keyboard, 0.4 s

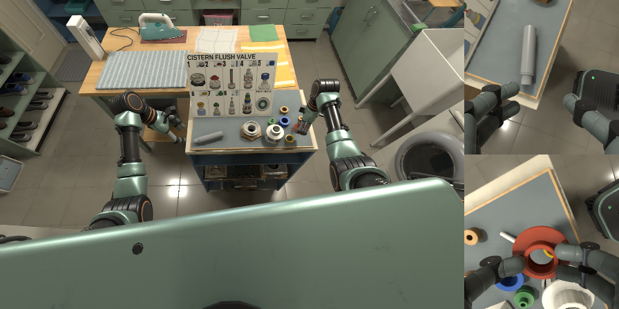R 321 696 472, 0 100 0, -37 0 -93, 27, tips 0 -24 130, 12 20 131, -12 20 131. L -208 623 396, 44 88 15, 32 0 -95, 46, tips 0 32 146, 12 -32 147, -12 -31 147. Base. Camera 1659, 0 90 43, 100 0 0

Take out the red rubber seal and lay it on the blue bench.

R> d34 f64 s5 x15 index 0 0 -1 L> d1 x1
